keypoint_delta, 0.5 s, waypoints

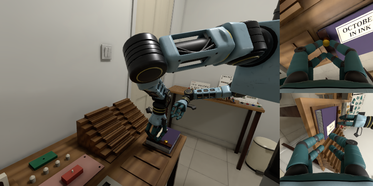R 256 364 785, -56 47 -68, -30 -88 -36, 12, tips 18 -14 131, 19 14 131, -19 14 131, -19 -14 131. L 111 391 575, 0 100 0, 84 0 55, 13, tips 19 14 131, 19 -15 131, -19 -5 128, -19 6 128. Base. Camera 454, 2 28 96, 100 -8 0

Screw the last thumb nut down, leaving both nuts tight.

R500500500501504501499496498t500500500i500500500m500500500r500500500 L476500502486499467514499532t499493497i501511496m500502499r500498499 B500500500
